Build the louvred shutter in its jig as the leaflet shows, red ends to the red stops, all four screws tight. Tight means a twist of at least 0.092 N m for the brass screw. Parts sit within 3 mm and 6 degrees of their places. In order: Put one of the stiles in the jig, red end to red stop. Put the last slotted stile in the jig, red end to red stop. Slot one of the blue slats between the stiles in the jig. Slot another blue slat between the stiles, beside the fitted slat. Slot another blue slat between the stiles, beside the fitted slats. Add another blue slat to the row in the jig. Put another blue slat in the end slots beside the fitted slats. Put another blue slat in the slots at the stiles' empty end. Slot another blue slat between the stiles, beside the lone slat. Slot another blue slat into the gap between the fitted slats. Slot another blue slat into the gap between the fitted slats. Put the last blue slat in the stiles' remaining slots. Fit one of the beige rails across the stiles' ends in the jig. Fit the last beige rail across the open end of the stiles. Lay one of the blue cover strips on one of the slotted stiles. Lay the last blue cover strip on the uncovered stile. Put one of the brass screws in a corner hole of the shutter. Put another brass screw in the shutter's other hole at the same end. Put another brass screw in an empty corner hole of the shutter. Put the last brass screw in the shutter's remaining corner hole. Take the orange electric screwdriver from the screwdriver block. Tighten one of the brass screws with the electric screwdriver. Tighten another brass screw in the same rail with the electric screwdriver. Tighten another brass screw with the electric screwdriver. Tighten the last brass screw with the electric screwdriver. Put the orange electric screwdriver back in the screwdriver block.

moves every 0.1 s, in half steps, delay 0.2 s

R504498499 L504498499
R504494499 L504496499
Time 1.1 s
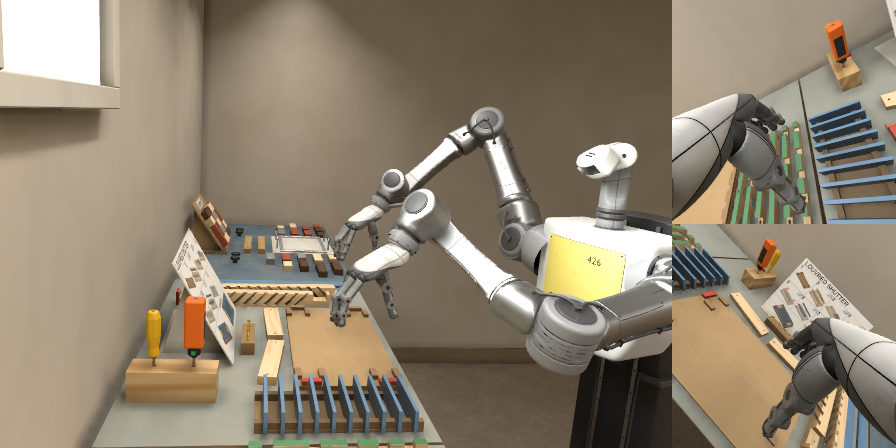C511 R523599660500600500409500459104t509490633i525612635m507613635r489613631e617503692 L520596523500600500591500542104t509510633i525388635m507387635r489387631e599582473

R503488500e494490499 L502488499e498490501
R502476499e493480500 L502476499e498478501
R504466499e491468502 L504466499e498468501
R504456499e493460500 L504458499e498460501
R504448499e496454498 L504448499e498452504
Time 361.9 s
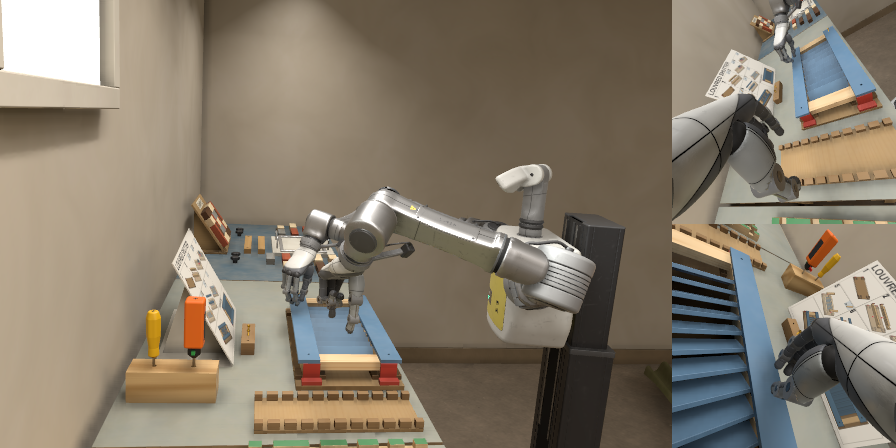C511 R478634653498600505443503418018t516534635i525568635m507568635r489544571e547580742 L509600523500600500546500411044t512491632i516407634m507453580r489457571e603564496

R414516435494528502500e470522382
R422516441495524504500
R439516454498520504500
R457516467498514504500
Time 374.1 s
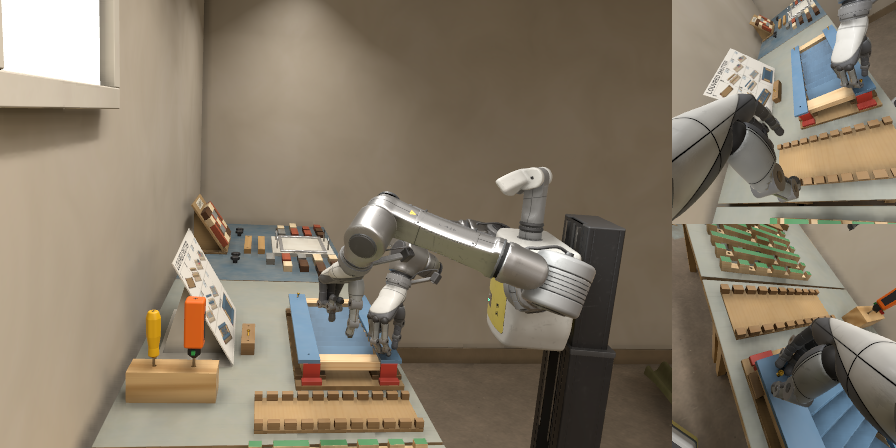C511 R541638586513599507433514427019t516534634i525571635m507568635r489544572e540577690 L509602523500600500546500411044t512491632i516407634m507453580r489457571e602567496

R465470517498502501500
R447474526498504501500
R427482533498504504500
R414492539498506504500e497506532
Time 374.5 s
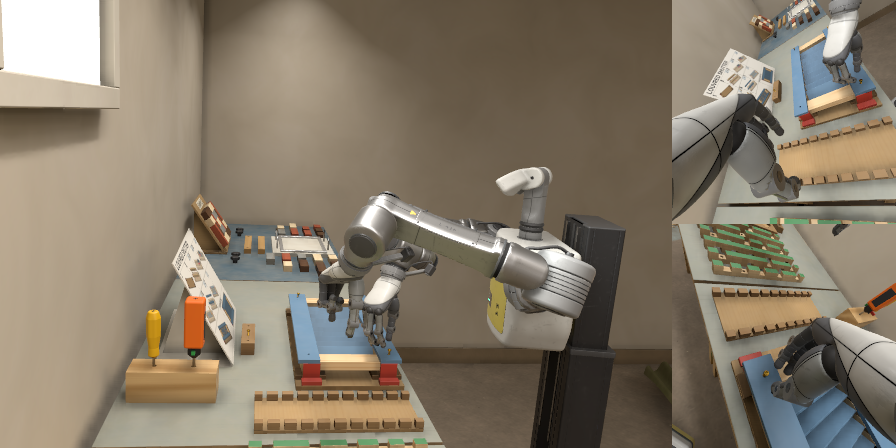C511 R534632589512599506432513428018t516534634i526568635m507568635r489544572e540574694 L509602523500600500546500411044t512491632i516407634m507453580r489457571e602567496

R403498545498506504500e497510532
R398502548496506505500e498510537
R395502551498506507500
R392502550498506507500
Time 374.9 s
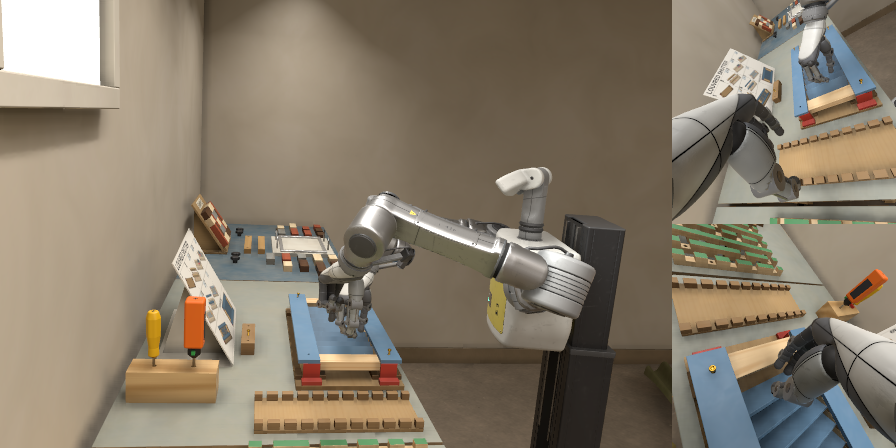C511 R518632596510599504429510430018t516534634i526568635m507568635r489544572e540575700 L509602523500600500546500411044t512491632i516407634m507453580r489457571e602567496

R393506547496506505500
R393508545496506505500
R392508543498506507500
R393508545498506507500e496516488
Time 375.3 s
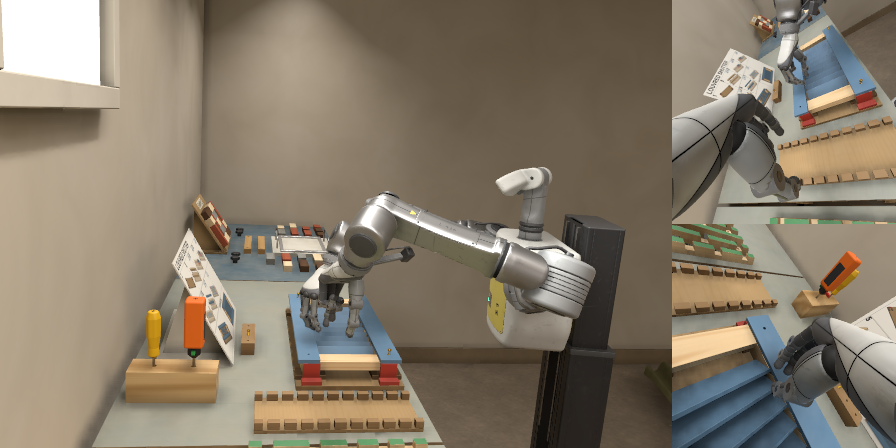C511 R495633605507600502426507433018t516534634i526568635m507568635r489544572e540578706 L509602523500600500546500411044t512491632i516407634m507453580r489457571e603567496

R393508545498508507500
R395504543498508507500
R399506540498506507500
R407508536498506507500
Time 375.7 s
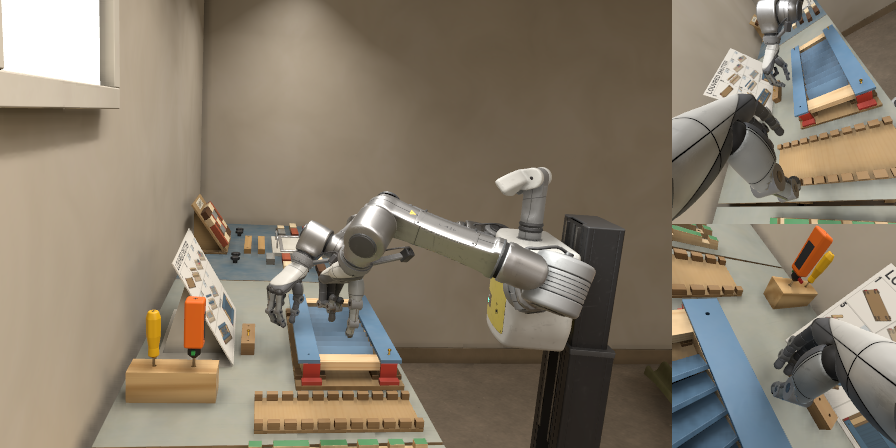C511 R470635615504600500423503437018t516534634i526568635m507568635r489544572e539583704 L509602523500600500546500411044t512491632i516407634m507453580r489457571e603567496

R422512533
R439516529499504506500
R460520521
R479520511501502504500
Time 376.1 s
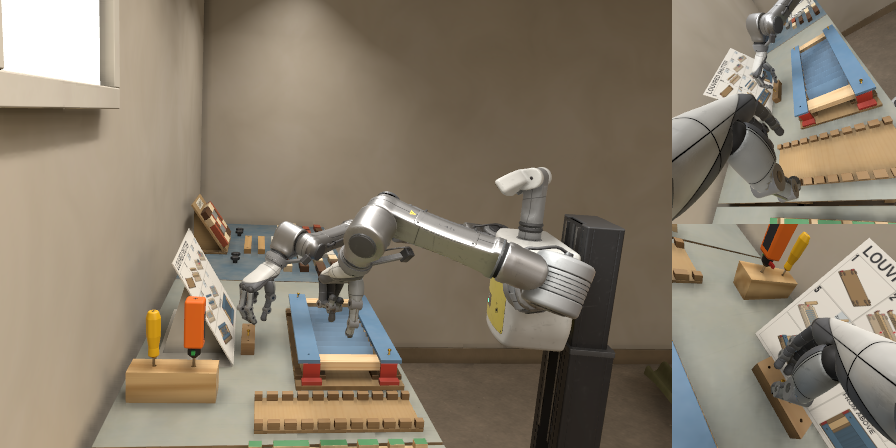C511 R453638622502600499421501439018t516534634i526568635m507568635r489544572e538588697 L509602523500600500546500411044t512491632i516407634m507453580r489457571e603567496

R492516506
R501512502
R504506502
hold
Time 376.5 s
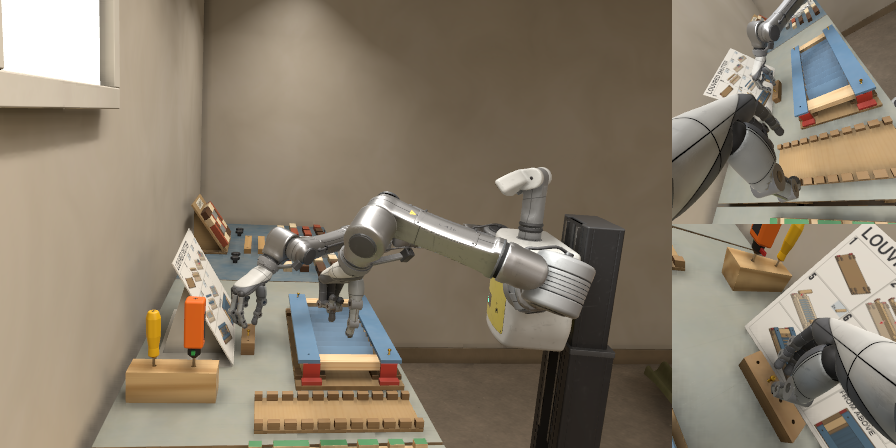C511 R449642623500600500420500440018t516534634i526568635m507568635r489544572e538590695 L509602523500600500546500411044t512491632i516407634m507453580r489457571e603567496

hold
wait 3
R507496502
hold
hold
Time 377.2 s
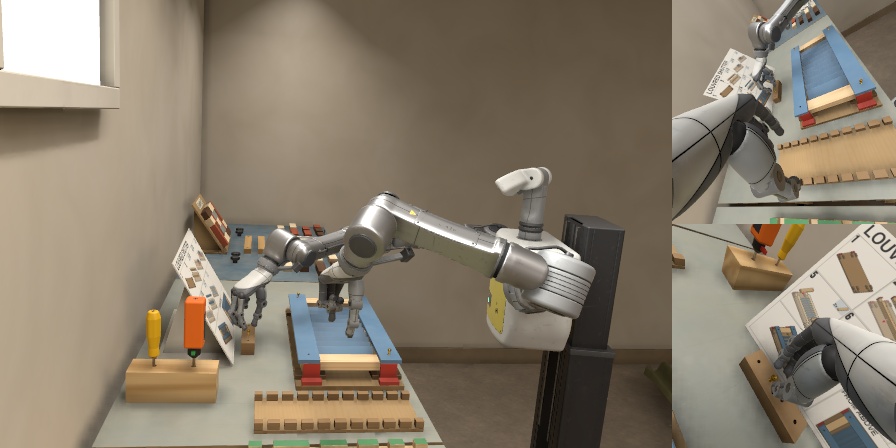C511 R449642623500600500420500440018t516534634i526568635m507568635r489544572e538591695 L509602523500600500546500411044t512491632i516407634m507453580r489457571e603567496

hold
R507502500
R509506498
R509512498e502506496
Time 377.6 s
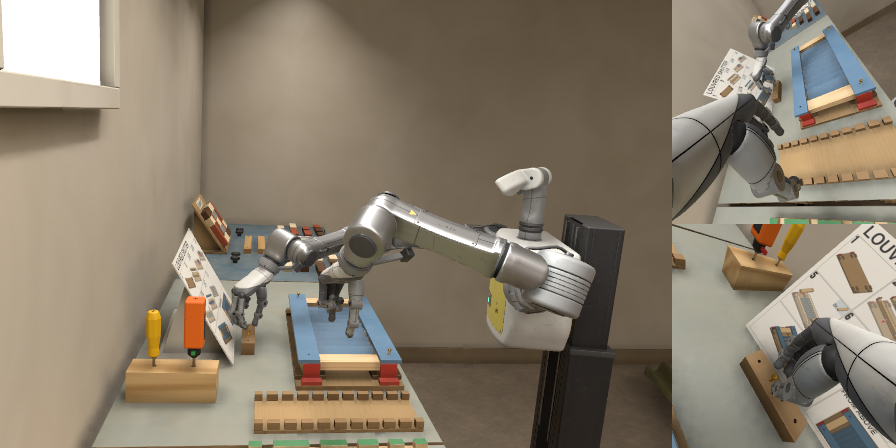C511 R450642623500600500420500440018t516534634i526568635m507568635r489544572e538591696 L509602523500600500546500411044t512491632i516407634m507453580r489457571e603567496

R506518501e502506493
R506516501
R506512501
hold
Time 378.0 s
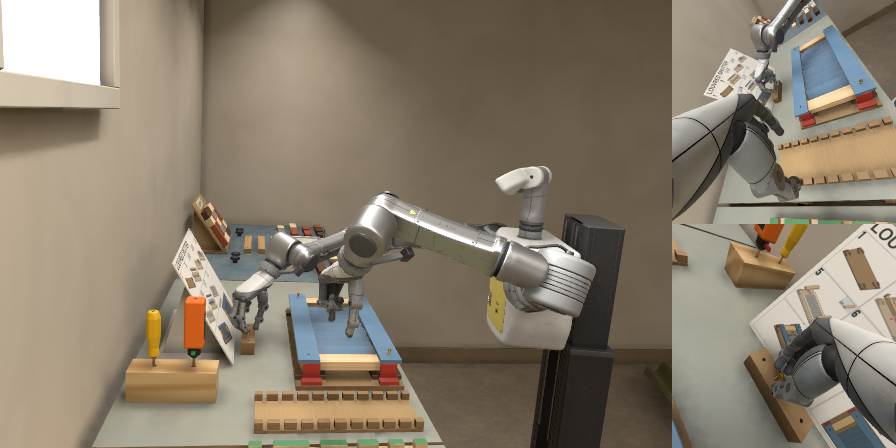C511 R450646623500600500420500440018t516534634i526568635m507568635r489544572e538591696 L509602523500600500546500411044t512491632i516407634m507453580r489457571e603566496

hold
R504498502
hold
Rt500502500i500499500m500498500
Rt501505500i500495500m500495500
Rm500495500
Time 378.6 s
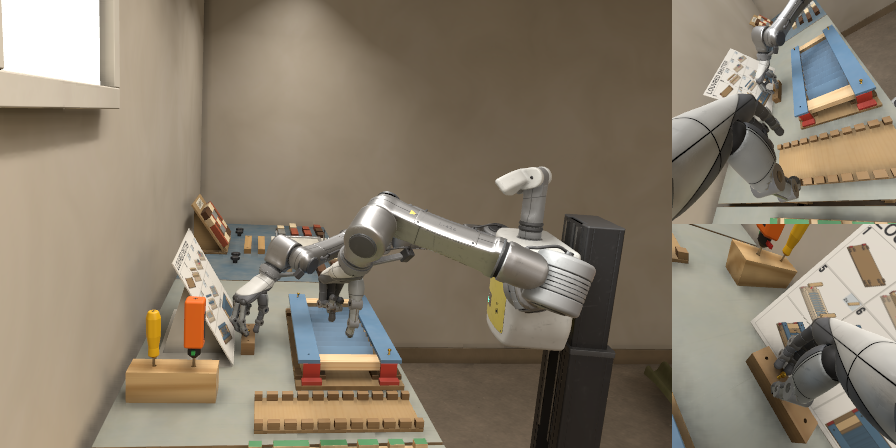C511 R451647622500600500420500440018t516534634i526568635m507568635r489544572e538592696 L509602523500600500546500411044t512491632i516407634m507453580r489457571e603566496

Rt501505500i500495500m500495500
Rt501504500i500495500m500495500
Rt501504500i500495500m500494500
Rt501504500i499495500m500499499
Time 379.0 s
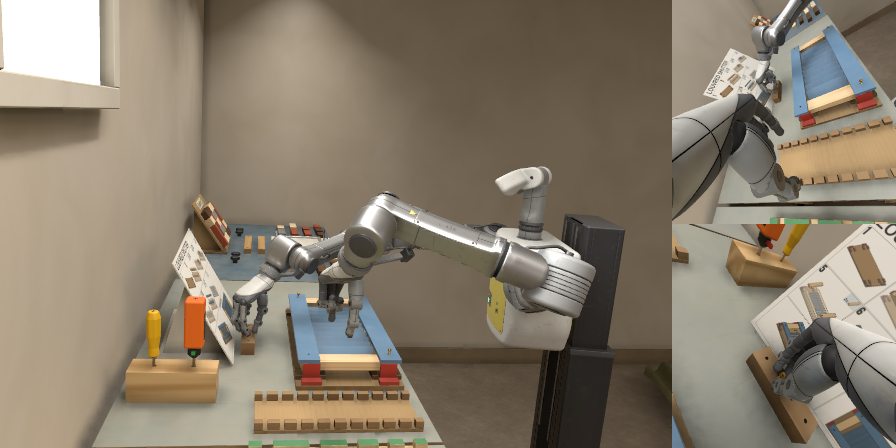C511 R451647622500600500420500440008t517539634i526563635m507563636r489544572e538592696 L509602523500600500546500411044t512491632i516407634m507453580r489457571e603566496

Rt500502500i499495500
Rt500503498i499499499m500496498r500500499
Rr500500497
Rt500504499i500500499m500494499
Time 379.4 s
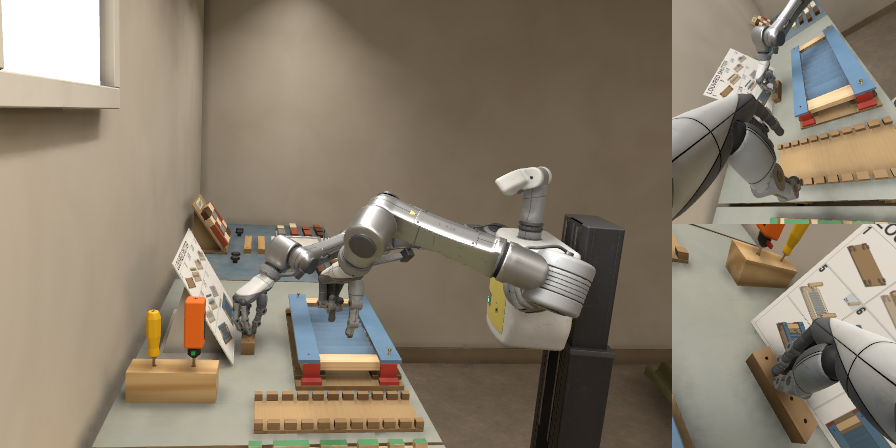C511 R451647622500600500420500440001t517542635i526557636m507561635r489544572e538592696 L509602523500600500546500411044t512491632i516407634m507453580r489457571e603566496

Ri500499500r500500497
R504494502r500500497
R504488502
R505480504t500503499r500501498
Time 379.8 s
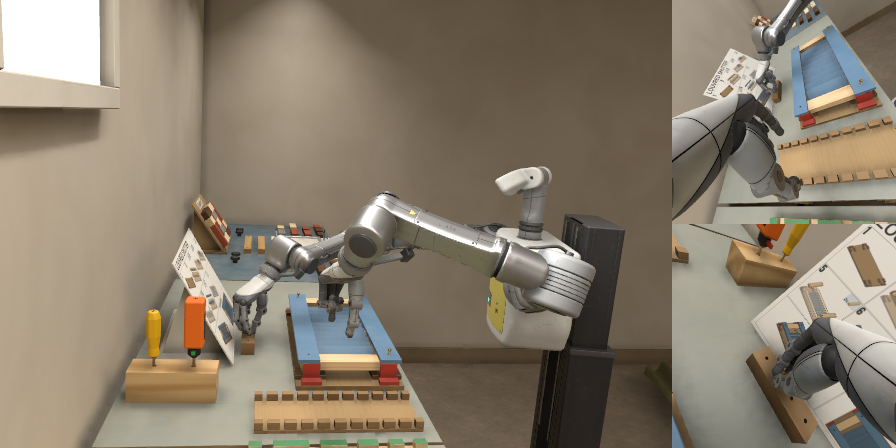C511 R451647622500600500420500440000t517544634i525557635m507556635r489544568e538592696 L509602523500600500546500411044t512491632i516407634m507453580r489457571e603566496

R505472504t500503499
R504464502t500503499
R504456499
R510452497
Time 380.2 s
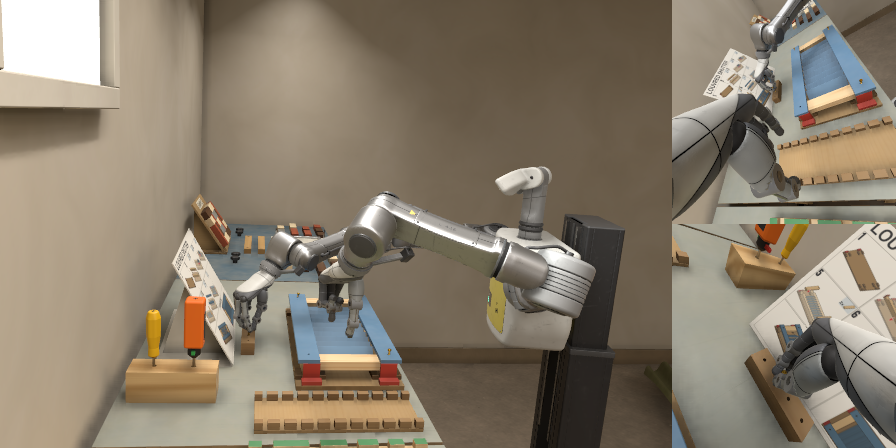C511 R451643623500600500420500440000t518544634i525557635m507556635r489545566e538589696 L509602523500600500546500411044t512491632i516407634m507453580r489457571e603566496

R522456486500498500500
R534460472500496500500
R552468453500494500500
R566476442500492500500e503480490
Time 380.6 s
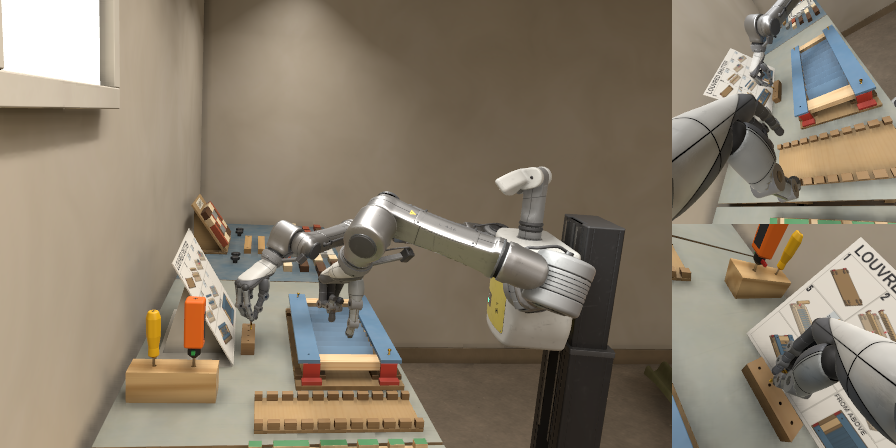C511 R453634620500600500421500439000t518545634i525557635m507555635r489545566e539585697 L509602523500600500546500411044t512491632i516407634m507453580r489457571e603566496

R575482430500492500500i500498499e504482482
R575486424500492500500t500503499e505486474
R581486418499490498500t500503499m500498499r500500499e506492468
R582486416499490498500t500503499e505488458
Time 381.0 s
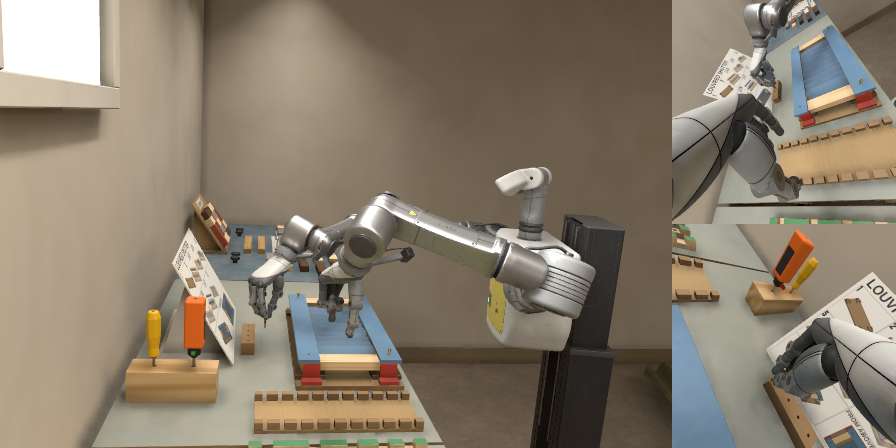C511 R464630609499600500423499436000t518545634i525556635m507555635r489545566e539581696 L509602523500600500546500411044t512491632i516407634m507453580r489457571e603567496

R579486422499490498500t500503499r500500499
R575488424500490500500r500500499
R568492435500492500500
R560500446499494498500t499500500m499500500
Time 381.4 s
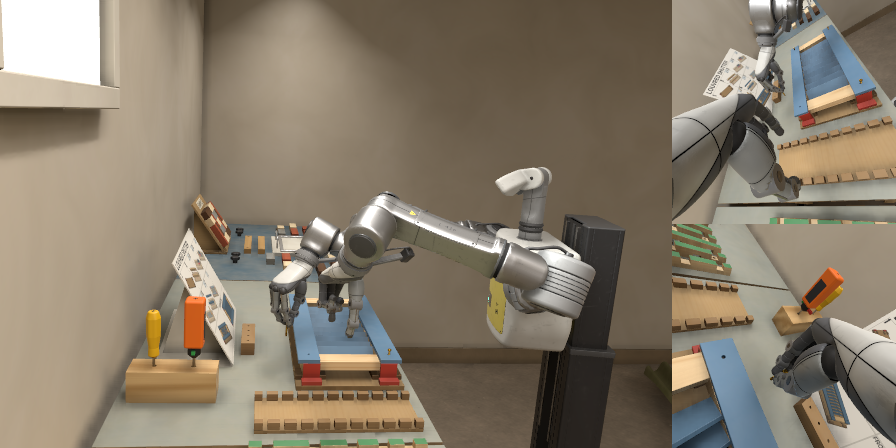C511 R480628592500600500428500431000t518546633i526556635m507555634r489545565e540578690 L509602523500600500546500411044t512491632i516407634m507453580r489457571e603567496

R543504461497496500500r500500501
R529510475498496501500
R516512488
R509514495t500501500
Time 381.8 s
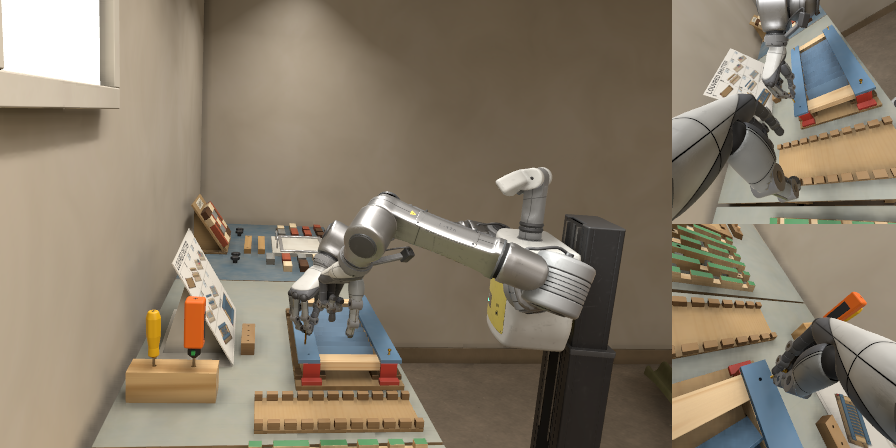C511 R492628580500600499431499427000t518546633i525555634m506555634r489545564e541578683 L509602523500600500546500411044t512491632i516407634m507453580r489457571e602567496

R504510499
R501506502
hold
hold
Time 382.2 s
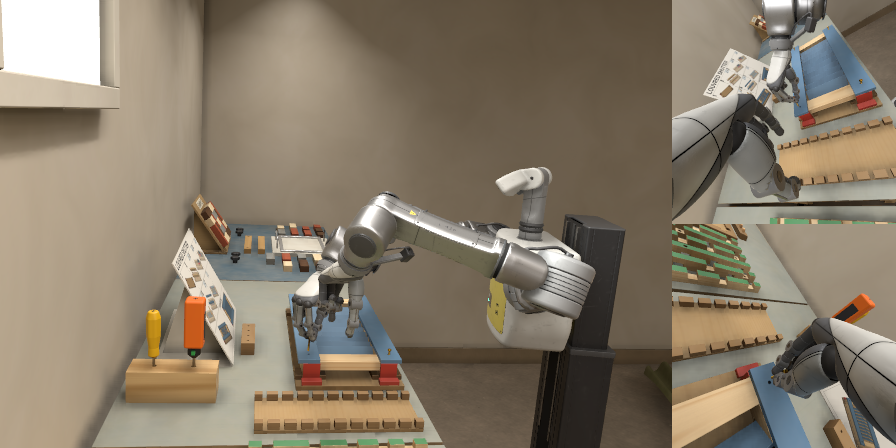C511 R493631578499600499432499427000t518545634i526556635m506555634r489545565e541579682 L509602523500600500546500411044t512491632i516407634m507453580r489457571e602567496

hold
R501500502506500495500
R500502500513500490500
R499502498516500488500
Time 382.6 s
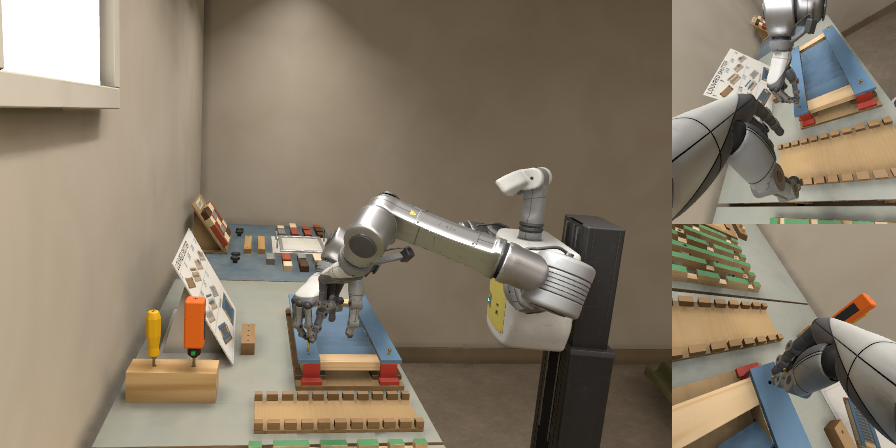C511 R493631579501600501432501427000t518545634i526556635m506555634r489545565e541580681 L509602523500600500546500411044t512491632i516407634m507453580r489457571e603567496

R500502500515500486500
hold
R502498503503500498500
hold
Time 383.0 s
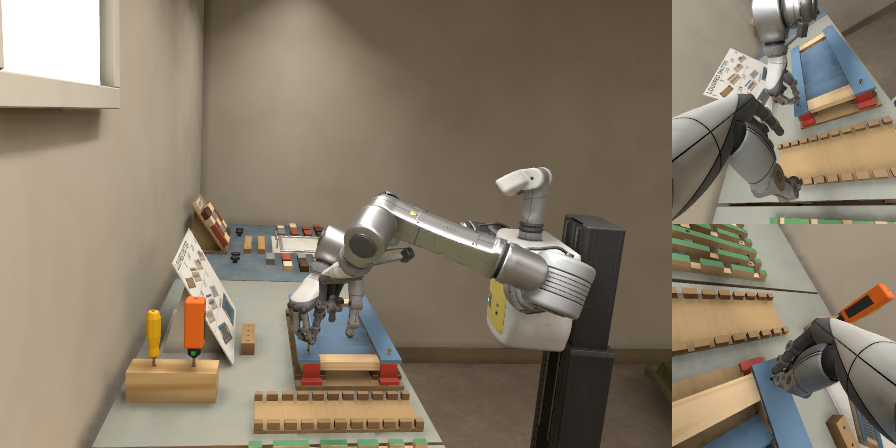C511 R493632578509599510433513427000t518545634i526556635m506555634r489545565e543579674 L509602523500600500546500411044t512491632i516407634m507453580r489457571e603567496

hold
R504494505
R505492506
hold
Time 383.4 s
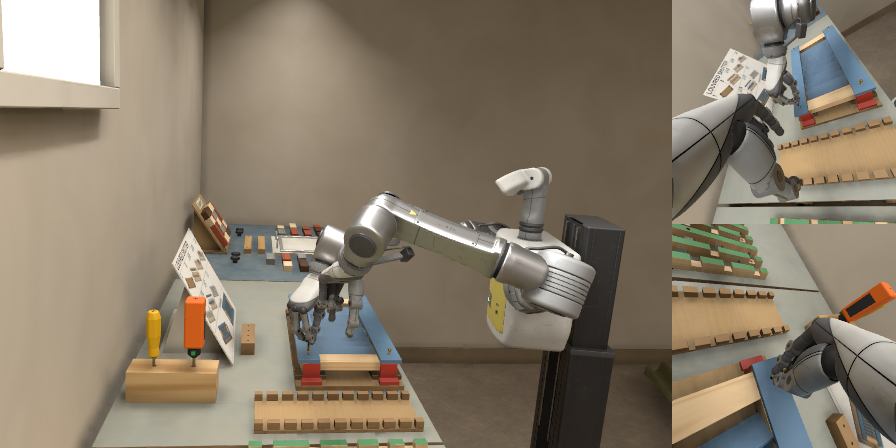C511 R493632579509599510433514427000t518545634i526556635m506555634r489545565e544579673 L509602523500600500546500411044t512491632i516407634m507453580r489457571e603567496

hold
hold
hold
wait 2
R502498503 L502498503
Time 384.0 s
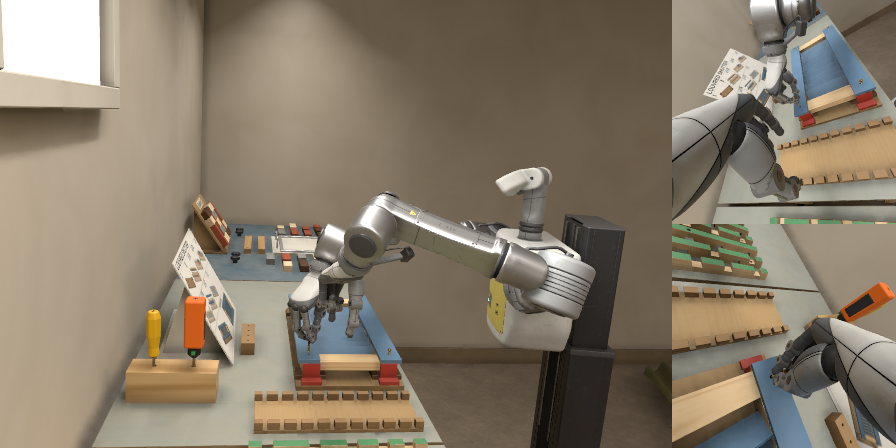C511 R493631579509599510433514427000t518545634i526556635m506555634r489545565e543578674 L509602523500600500546500411044t512491632i516407634m507453580r489457571e603567496

R502502503 L502502503
R502504503e503504490 L502504503e496510501
R501506502 L503506500e493514500
R501506502 L503506500e493514500
R504506502 L501506502e496512501
R504506502 L502504503e494508502
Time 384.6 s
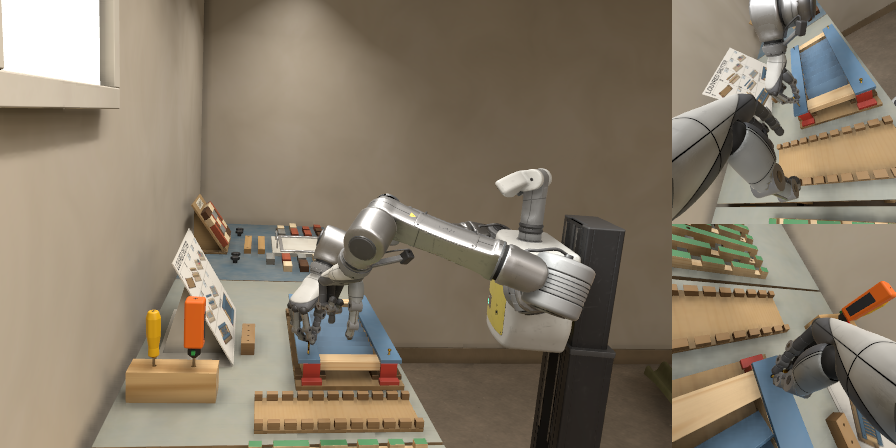C511 R493633579509599510433514427000t518545634i526556635m506555634r489545565e544579674 L509603523500600500546500411044t512491632i516407634m507453580r489457571e603569496

L502502503e496508501
R502500503
hold
hold
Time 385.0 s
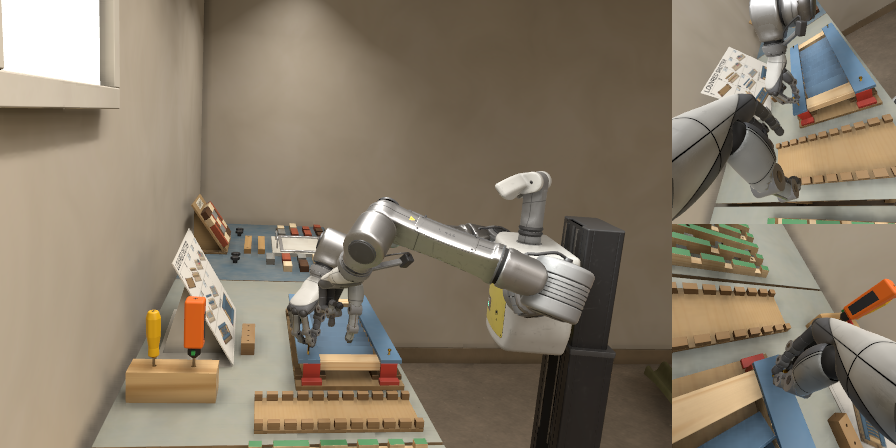C511 R493634579509599510433514427000t518545634i526556635m506555634r489545565e544580674 L509605523500600500546500411044t512491632i516407634m507453580r489457571e602569496

hold
R503500500503500498500
R504504499506500498500
R505506496506500498500
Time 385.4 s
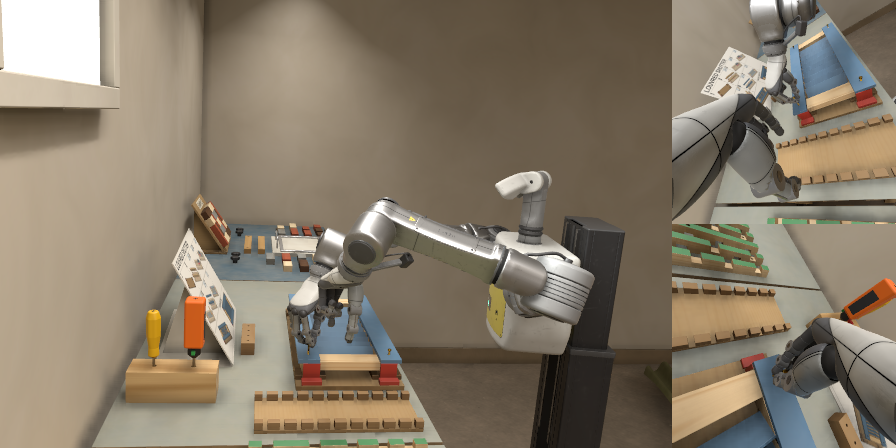C511 R493634579510599511433515427000t518545634i526556635m506555634r489545565e544580673 L509605523500600500546500411044t512491632i516407634m507453580r489457571e602569496

R504504499
R501504502502500499500
R501504504
R502508503
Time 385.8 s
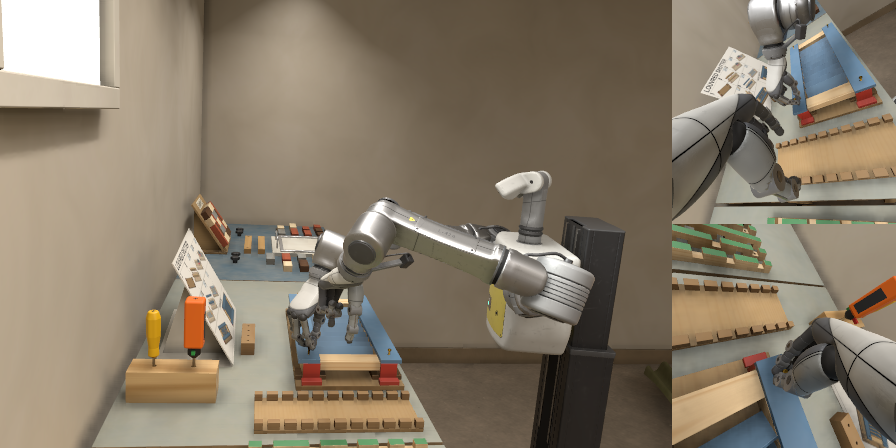C511 R493636579511598514433518428000t518545634i526556635m506555634r489545565e545581670 L509605523500600500546500411044t512491632i516407634m507453580r489457571e602569496

R505510504
R505510504
R502508503
hold
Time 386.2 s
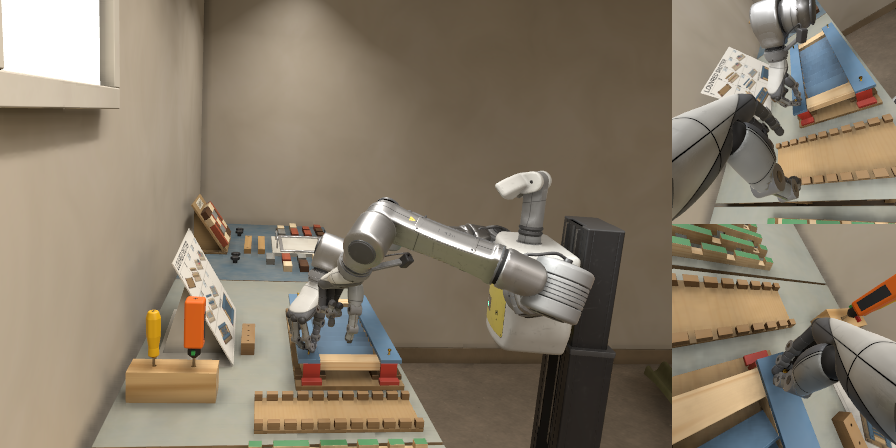C511 R493638579511598514433518428000t518545634i526556635m506555634r489545565e544582670 L509605523500600500546500411044t512491632i516407634m507453580r489457571e602569496

hold
R504498502
hold
hold
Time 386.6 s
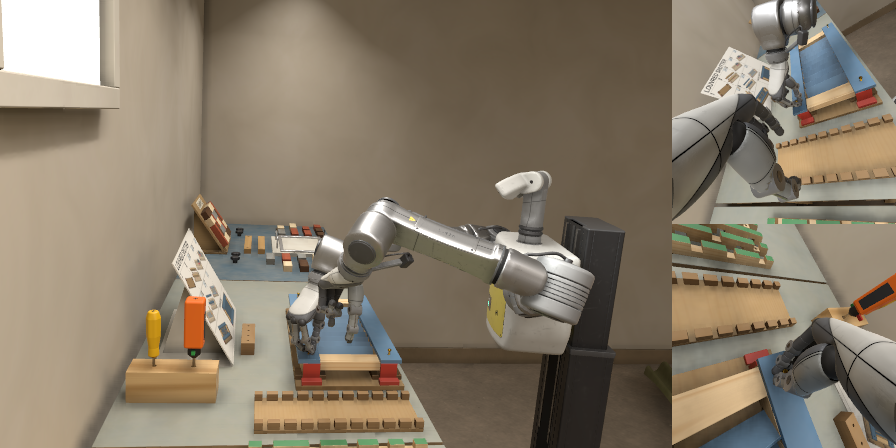C511 R493639579511598514433518428000t518545634i526556635m506555634r489545565e544582670 L509605523500600500546500411044t512491632i516407634m507453580r489457571e602569496

Rt499498500i500502501m501503501r500499502
Rt499493500i501507501m501509501r500499504
Rt498489501i501511501m501512501r500499506
Ri501511500m500510500
Rt499495500i500510501m500507500
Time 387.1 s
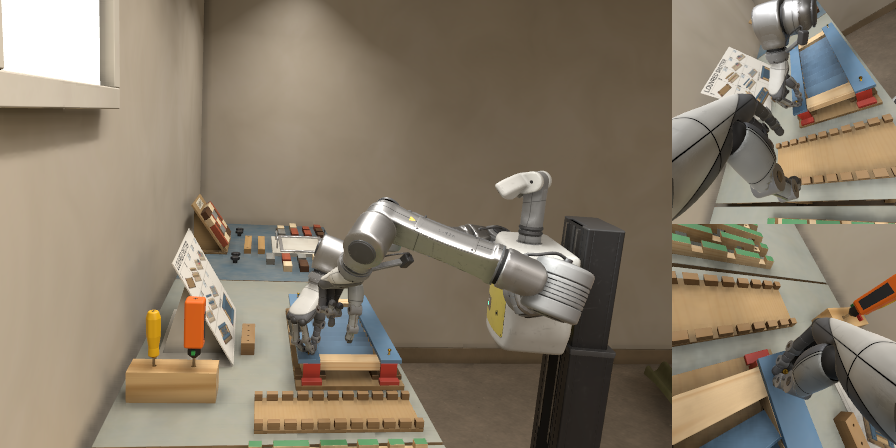C511 R493638579511598514433518428003t517541634i526559635m507561635r489544568e544582670 L509605523500600500546500411044t512491632i516407634m507453580r489457571e602569496

Ri499508501
Ri499507501
hold
Ri501506501
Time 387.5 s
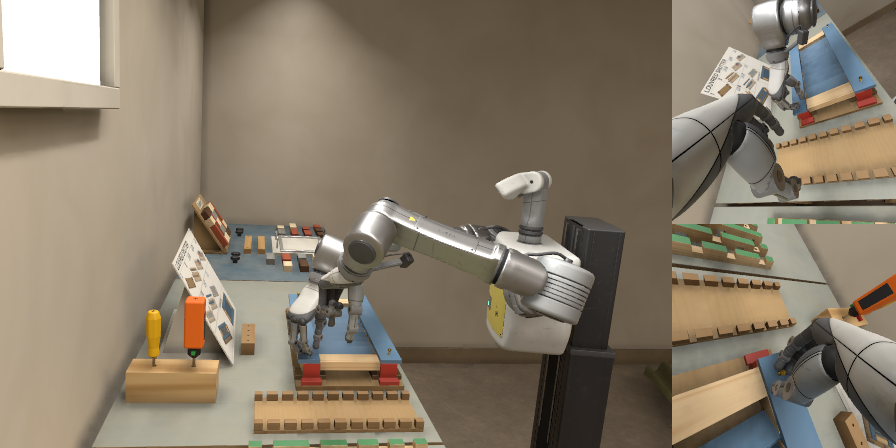C511 R493638579511598514433518428017t516534634i525566635m507569635r489543571e544582670 L509605523500600500546500411044t512491632i516407634m507453580r489457571e602570496

Ri501505502
hold
Ri501505502m500499500
hold
R502492503e504494492 L502488503e496492501
R502474503i502505501m500499500e504478492 L502470503e496476501
R504456502i501502501e503464490 L504454502e496464501
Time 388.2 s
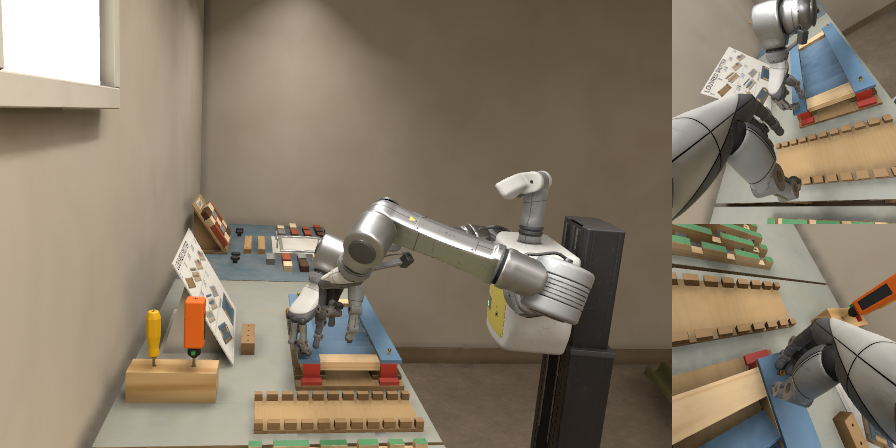C511 R493638579511598514433518428018t516534634i525568635m507569635r489543571e544581671 L509605523500600500546500411044t512491632i516407634m507453580r489457571e602569496

R504448502i500496499e503458490 L504448502e493460500
R504452502e503458490 L504450502e493458500
R502464503i499497499e501466492 L501464502e494462499
R502482503 L501482502e496478501
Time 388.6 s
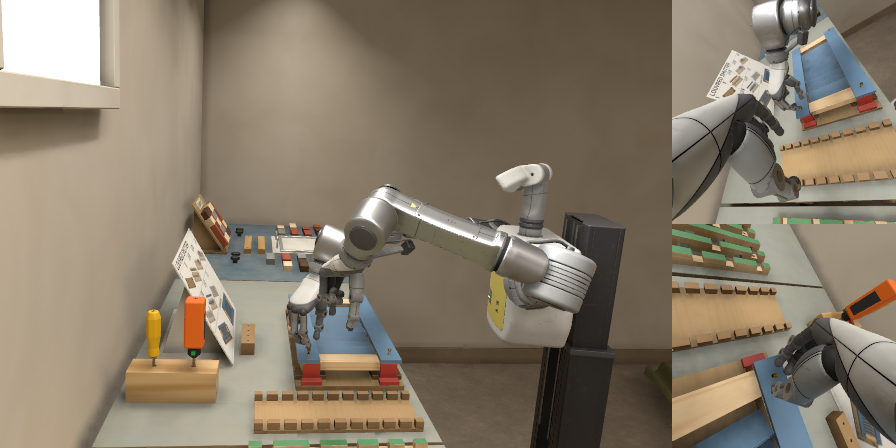C511 R493630579511598514433518428019t516534634i526570636m507568635r489543571e544572670 L509596523500600500546500411044t512491632i516407634m507453580r489457571e602561496

Ri500499500 Le496496501
hold
hold
hold
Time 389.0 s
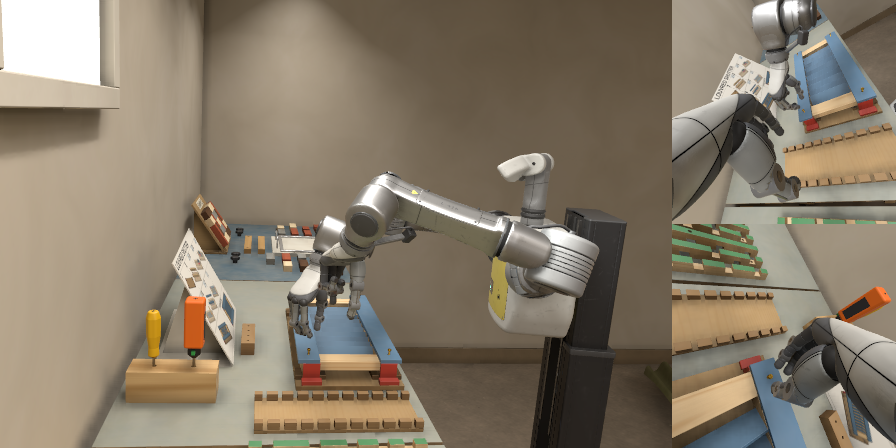C511 R493627579511598514433518428018t516534634i526568635m507568635r489543571e544570671 L509593523500600500546500411044t512491632i516407634m507453580r489457571e603557496

hold
Lt500502501i501497501m499500505r500500501
Lt499508502i503491502m499497522r500502514
Lt498513502i506485502m498474545r498488542
Lt498514500i506486500m500449545r498458556
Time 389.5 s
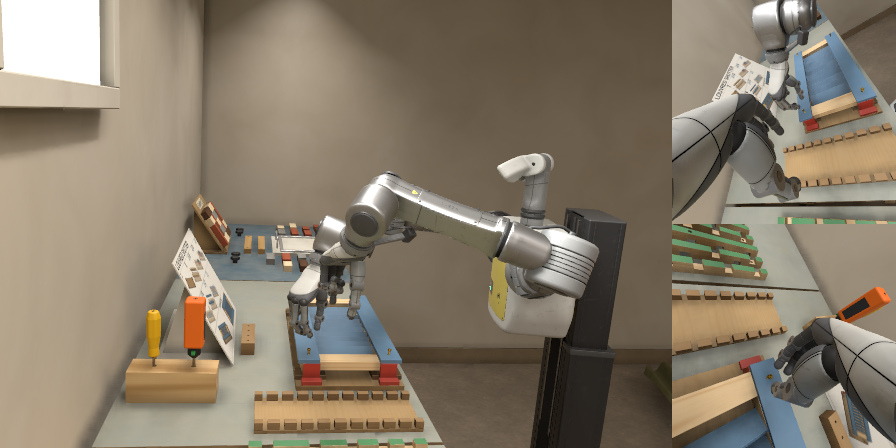C511 R493627579511598514433518428018t516534634i526568635m507568635r489543571e544570671 L509593523500600500546500411050t511494633i518403635m506454589r489458576e603558496

Lt498511499i505492499m501441528r499432540
Li503497499m502466509r501452515
Lm501483501r502478500
Lm500494499r501489498
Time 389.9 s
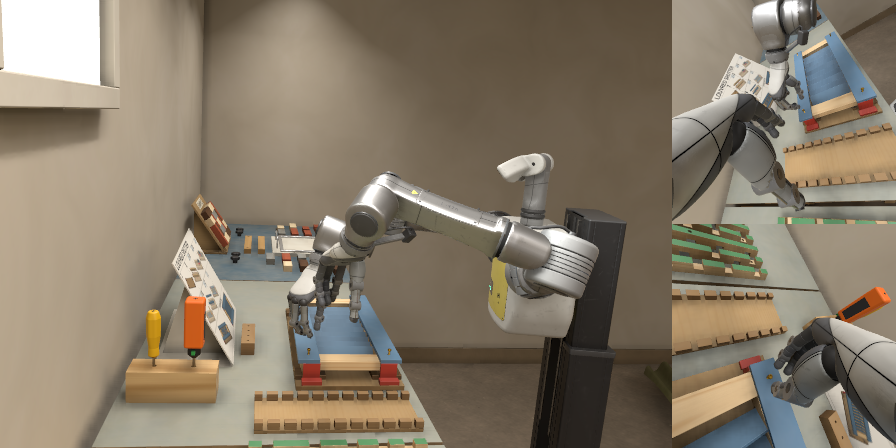C511 R493627579511598514433518428018t516534634i526568635m507568635r489543571e544570671 L509593523500600500546500411103t509510633i524389635m506394636r488398633e603558496

L502498503t501495501i500499500m500501499r500498499
R506494511500502500500 L495498506500496500500t501492501i500502500m500507500r500504499
R509490521498504501500 L485498509500492500500t502490501i500506500m500510500r500510500
R511488540498506501500 L469496516498486501500t502490500i500509500m500510500r500510500
